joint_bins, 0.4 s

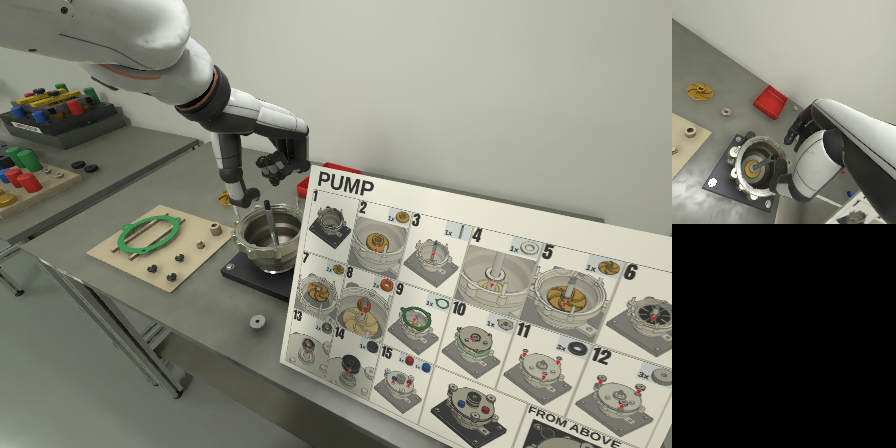R joints -3 -14 124 -34 44 26, 542 -8 1037, 0 0 -100, 94 -35 0, 16, tips 24 40 155, 24 93 156, 9 62 105, -14 57 94, -30 56 84. Torso joints 455. Camera 136 -216 1321, 76 17 -63, 18 -98 -5

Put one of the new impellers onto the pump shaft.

128 127 127 129 129 126 31 128 128 128 128 128 128 128 128 128 128 128 128 128 128 128 128
